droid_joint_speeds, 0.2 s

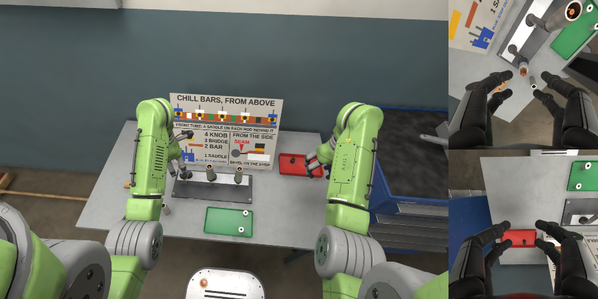R joints 13 -24 90 44 125 142 21, 473 -287 1024, 0 0 -100, -1 100 0, 40, tips 18 -28 147, 18 28 147, -18 28 146, -18 -28 146. L joints 3 -22 75 61 117 151 148, 468 216 1004, 0 0 -100, -83 -56 0, 46, tips 18 37 147, 18 -25 147, -18 -27 147, -18 26 147. Torso joints 806. Base. Head 5 55. Camera 105 6 1642, 57 5 -82, 9 -100 0

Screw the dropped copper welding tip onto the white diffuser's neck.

[0.00, 0.00, 0.00, 0.00, 0.00, 0.00, 0.00, 0.68, 0.000, 0.000, 0.000, 0.000, 0.000, 0.000, 0.000, 0.000, 0.000, 0.000, 0.000, 0.000, 0.00, 0.02, -0.18, 0.11, 0.09, -0.11, 0.09, 0.75, 0.000, -0.041, 0.000, 0.000, -0.004, 0.000, 0.000, 0.006, 0.000, 0.000, -0.001, 0.000, 0.000, 0.000, 0.000, 0.00, 0.00, 0.00]
